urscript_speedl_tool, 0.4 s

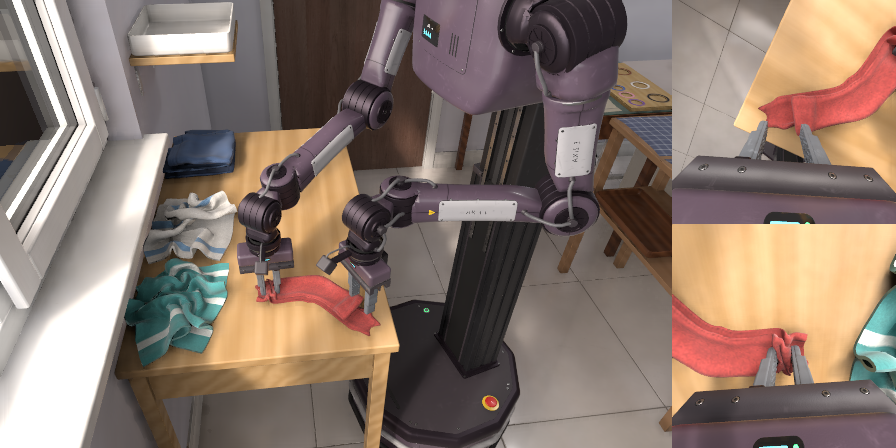R -140 801 755, 1 100 0, -99 1 -16, 19. L 55 751 679, 0 100 1, -52 -1 86, 44. Base. Camera 1577, 0 64 77, 100 0 0

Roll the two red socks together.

speedl(in_tool([0.001, -0.012, 0.000, -0.01, 0.00, 0.00]), a=5) # right
rq_move(237) # right
speedl(in_tool([0.000, 0.000, 0.000, 0.00, 0.00, 0.00]), a=5) # left
rq_move(154) # left
set_base([0.000, 0.000, 0.000])
